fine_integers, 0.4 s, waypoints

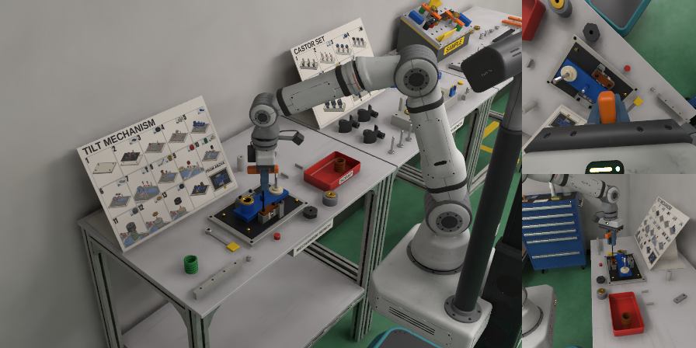R 485 231 145, 0 0 -100, -65 76 0, 17. Camera -320 1263 1081, 51 -64 -57, -78 -62 0
48537,23051,14516,-10806,29451,27,1722

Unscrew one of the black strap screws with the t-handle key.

48474,23252,14513,4169,31120,-45,0
